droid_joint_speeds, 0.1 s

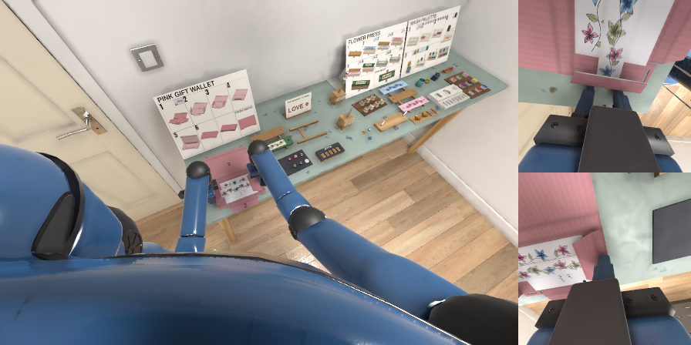R joints -38 32 53 -1 -85 3, 508 108 24, 1 -2 -100, 57 -82 2, 0. L joints 15 -7 104 -1 -97 -70, 376 298 12, -1 2 -100, -82 -57 0, 36. Torso joints 735. Base. Head 13 61. Camera 93 16 843, 47 11 -87, 22 -97 0

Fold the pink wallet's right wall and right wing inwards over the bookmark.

[0.02, -0.02, 0.17, 0.00, -0.14, -0.02, 1.00, 0.01, 0.00, 0.00, 0.00, 0.00, -0.01, 0.62, 0.001, 0.000, 0.000, 0.00, 0.00, 0.00]
